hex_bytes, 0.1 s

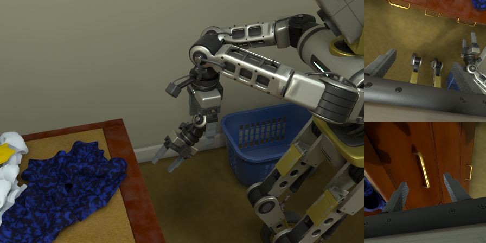R -39 1112 1156, -65 70 -28, 67 71 22, 71. L 66 718 890, 0 100 0, -31 0 95, 110. Camera 1802, 2 62 78, 100 -3 0

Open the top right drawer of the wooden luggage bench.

7FE7EF8778008008007A4800800800800800800000
